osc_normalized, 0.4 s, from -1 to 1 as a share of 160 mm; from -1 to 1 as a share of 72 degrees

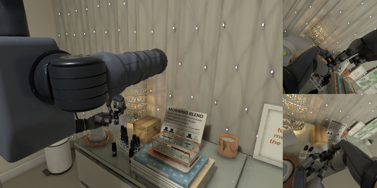R 445 41 205, 1 0 -100, 78 -63 1, 14, tips 14 31 124, 24 59 125, 6 60 125, -10 43 56, -22 42 51. L 442 51 171, 43 -90 -2, -90 -43 -1, 18, tips 16 -30 124, 24 -63 125, 5 -63 126, -10 -43 56, -22 -42 51. Base. Camera -145 -527 545, 78 55 -28, 57 -82 -1

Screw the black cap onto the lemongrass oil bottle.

[0.000, 0.001, 0.004, 0.004, -0.004, -0.011, 0.53, -0.014, -0.087, 0.019, 0.008, 0.067, 0.013, 0.000, 0.060, 0.014, 0.000, 0.000, 0.000, 0.000, 0.000, 0.000, 0.000, 0.000, 0.000, 0.000, 0.000, 0.000, 0.94, 0.000, 0.000, 0.000, 0.000, 0.000, 0.000, 0.000, 0.000, 0.000, 0.000, 0.000, 0.000, 0.000, 0.000, 0.000, 0.000, 0.000, 0.000]
